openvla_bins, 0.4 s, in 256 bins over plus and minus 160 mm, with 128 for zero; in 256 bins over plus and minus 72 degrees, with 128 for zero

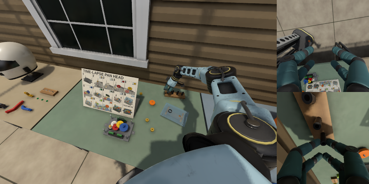R 243 -23 849, -22 58 79, -42 67 -61, 8, tips 19 -11 130, 19 14 130, -19 6 129, -19 -8 129. L -500 318 122, 0 67 75, -91 -32 28, 40, tips 19 28 131, 19 -28 131, -19 -28 131, -19 27 131. Base. Head -30 48. Camera 675, 0 -67 -74

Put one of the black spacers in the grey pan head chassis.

128 124 124 128 128 128 0 128 129 128 128 126 128 128 127 127 128 129 128 128 128 128 128 128 128 92 128 128 128 128 128 128 128 128 128 128 128 128 128 128 128 128 128
